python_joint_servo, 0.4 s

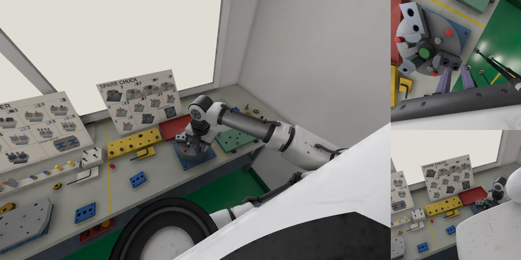R joints 102 97 -85 134 99 -89 86, 525 -193 983, 0 0 -100, -81 -59 0, 24. Torso joints 682. Base. Head -26 49. Camera 241 -34 1471, 60 -29 -75, -44 -90 0
arm.servo_j([1.775, 1.692, -1.482, 2.337, 1.720, -1.548, 1.509])
arm.gripper.move(0.024)
torso.move(0.682)
base.move(0.000, 0.000, 0.000)
head.move(-0.450, 0.849)

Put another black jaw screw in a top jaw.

arm.servo_j([1.777, 1.706, -1.442, 2.331, 1.758, -1.569, 1.505])
arm.gripper.move(0.040)
